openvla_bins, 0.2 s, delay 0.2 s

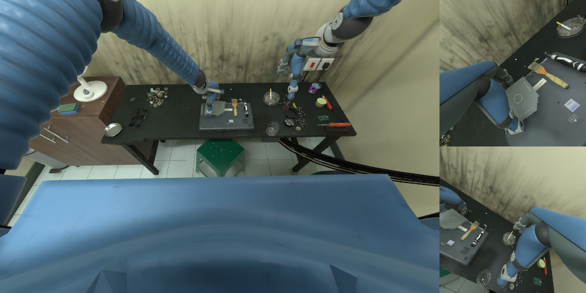R 314 -305 690, 0 51 86, -2 -86 51, 154, tips 26 -17 196, 37 167 199, 7 168 200, -22 168 194. L -48 -267 962, -1 54 84, -22 82 -53, 124, tips 27 1 198, 42 -150 199, 12 -147 199, -19 -68 93. Camera 1486, 0 -51 -86

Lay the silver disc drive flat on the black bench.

128 128 128 128 128 128 255 128 128 128 128 128 128 128 128 128 128 128 128 123 127 128 128 132 135 181 128 128 128 128 128 128 128 128 128 128 128 128
